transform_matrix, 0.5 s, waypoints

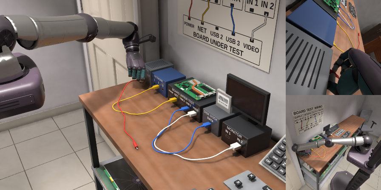R 594 268 24, -8 -2 -100, -19 -98 4, 0, tips 20 35 106, 19 54 108, 7 45 62, -10 43 56, -22 42 51. Base. Camera 45 -872 637, 39 79 -47, 88 -47 -5
matrix: 0.979 -0.188 -0.079 0.594 -0.191 -0.981 -0.023 0.268 -0.073 0.038 -0.997 0.024; gripper: 0.000; thumb: 0.020 0.035 0.106; index: 0.019 0.054 0.108; middle: 0.007 0.045 0.062; ring: -0.010 0.043 0.056; little: -0.022 0.042 0.051
base: 0.000 0.000 0.000

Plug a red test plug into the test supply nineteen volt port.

matrix: 0.989 -0.053 0.135 0.583 -0.051 -0.998 -0.020 0.268 0.136 0.013 -0.991 0.023; thumb: 0.019 0.044 0.101; index: 0.020 0.046 0.103
